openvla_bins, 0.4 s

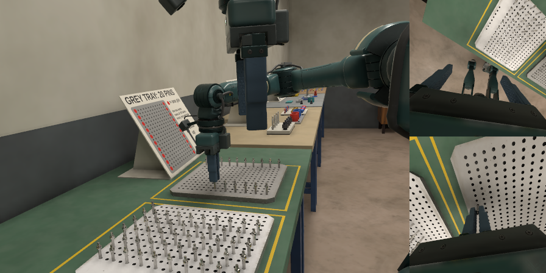R 25 104 842, 7 98 19, 35 -21 91, 7. L 56 -31 395, 7 98 19, 3 -20 98, 110. Base. Camera 319, -7 -98 -19

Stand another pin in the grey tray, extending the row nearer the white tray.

128 129 128 128 128 128 1 128 128 128 128 128 128 255 128 128 128
